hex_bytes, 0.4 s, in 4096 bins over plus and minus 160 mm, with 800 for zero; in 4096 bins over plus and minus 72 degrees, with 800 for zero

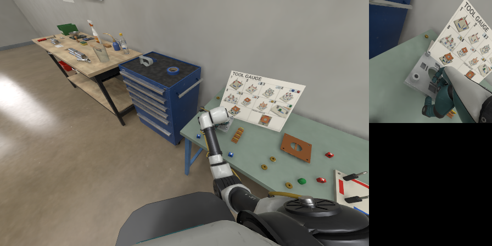R 205 597 496, 0 100 0, 55 0 83, 23, tips 16 21 106, 17 73 109, 6 45 63, -10 43 56, -22 42 51. Base. Head -12 48. Camera 1502, 0 75 66, 100 0 0

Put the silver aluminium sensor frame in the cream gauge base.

7FD80B6DD800800800EAB800800800800800800800800800800800800800800800800800800800800
